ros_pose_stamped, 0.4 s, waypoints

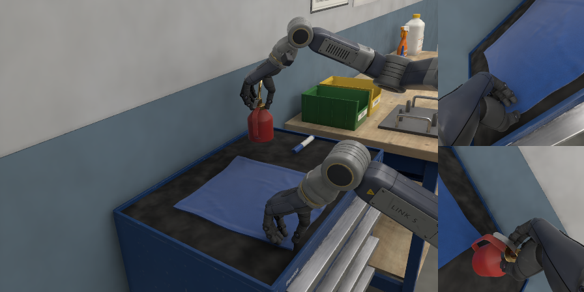R 478 -581 170, -5 -13 -99, 94 -33 0, 30, tips 15 24 124, 21 67 126, 3 71 126, -13 62 122, -28 63 109. L 512 -166 17, 0 0 -100, -68 74 0, 14, tips 15 -31 124, 21 -59 125, 4 -61 125, -12 -55 122, -27 -57 109. Camera 707 439 515, -9 -91 -41, -99 13 -6
right_pose: {position: {x: 0.4779, y: -0.5814, z: 0.1699}, orientation: {x: 0.814, y: 0.577, z: -0.056, w: 0.040}}
right_gripper: {position: 0.0303}
right_thumb: {thumb_x: 0.0153, thumb_y: 0.0235, thumb_z: 0.1244}
right_index: {index_x: 0.0211, index_y: 0.0667, index_z: 0.1257}
right_middle: {middle_x: 0.0035, middle_y: 0.0708, middle_z: 0.1262}
right_ring: {ring_x: -0.0125, ring_y: 0.0617, ring_z: 0.1216}
right_little: {little_x: -0.0277, little_y: 0.0632, little_z: 0.1094}
left_pose: {position: {x: 0.5124, y: -0.1663, z: 0.0166}, orientation: {x: 0.363, y: -0.932, z: 0.002, w: 0.001}}
left_gripper: {position: 0.0138}
left_thumb: {thumb_x: 0.0150, thumb_y: -0.0312, thumb_z: 0.1241}
left_index: {index_x: 0.0208, index_y: -0.0594, index_z: 0.1255}
left_middle: {middle_x: 0.0039, middle_y: -0.0606, middle_z: 0.1246}
left_ring: {ring_x: -0.0125, ring_y: -0.0547, ring_z: 0.1218}
left_little: {little_x: -0.0272, little_y: -0.0568, little_z: 0.1095}

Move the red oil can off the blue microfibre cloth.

right_pose: {position: {x: 0.4664, y: -0.5981, z: 0.1279}, orientation: {x: 0.814, y: 0.576, z: -0.059, w: 0.040}}
right_gripper: {position: 0.0156}
right_thumb: {thumb_x: 0.0158, thumb_y: 0.0467, thumb_z: 0.1174}
right_index: {index_x: 0.0200, index_y: 0.0533, index_z: 0.1217}
right_middle: {middle_x: 0.0044, middle_y: 0.0598, middle_z: 0.1222}
right_ring: {ring_x: -0.0124, ring_y: 0.0612, ring_z: 0.1218}
right_little: {little_x: -0.0277, little_y: 0.0631, little_z: 0.1094}
left_pose: {position: {x: 0.5122, y: -0.1654, z: 0.0146}, orientation: {x: 0.370, y: -0.929, z: 0.000, w: -0.001}}
left_gripper: {position: 0.0144}
left_thumb: {thumb_x: 0.0151, thumb_y: -0.0311, thumb_z: 0.1243}
left_index: {index_x: 0.0208, index_y: -0.0591, index_z: 0.1244}
left_middle: {middle_x: 0.0039, middle_y: -0.0606, middle_z: 0.1248}
left_ring: {ring_x: -0.0125, ring_y: -0.0551, ring_z: 0.1218}
left_little: {little_x: -0.0271, little_y: -0.0573, little_z: 0.1095}
